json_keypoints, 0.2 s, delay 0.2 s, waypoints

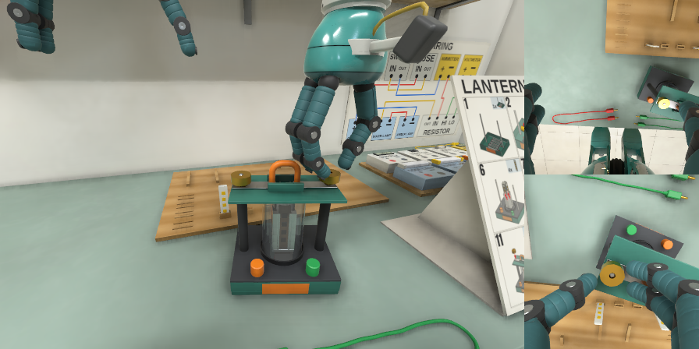R 406 -174 989, 0 0 -100, -16 99 0, 28, tips 0 -23 145, 12 22 146, -12 22 146. L 504 55 1121, 0 0 -100, 0 -100 0, 126, tips 0 75 145, 12 -74 147, -12 -74 147. Base. Head -16 24. Camera 197 -25 1077, 88 -25 -41, -27 -96 0
{"right": {"points": [405.4, -174.3, 1109.0, 409.4, -197.6, 989.0, 401.9, -150.7, 989.0], "thumb": [0.0, -22.7, 144.8], "index": [11.5, 21.8, 146.2], "middle": [-11.5, 22.0, 146.4]}, "left": {"points": [503.6, 54.8, 1240.9, 503.8, -18.4, 1121.0, 503.8, 127.7, 1120.8], "thumb": [0.0, 75.1, 145.4], "index": [11.5, -74.1, 146.5], "middle": [-11.5, -74.1, 146.5]}, "base": [0.0, 0.0, 0.000], "head": [-0.278, 0.418]}

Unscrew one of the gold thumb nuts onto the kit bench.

{"right": {"points": [403.4, -173.4, 1109.0, 386.4, -189.9, 989.0, 421.0, -157.3, 989.0], "thumb": [0.0, -23.0, 144.9], "index": [11.5, 22.0, 146.1], "middle": [-11.5, 21.2, 146.3]}, "left": {"points": [503.3, 55.4, 1240.8, 503.6, -17.8, 1120.8, 503.6, 128.3, 1120.7]}, "base": [0.1, 0.0, 0.000], "head": [-0.277, 0.418]}
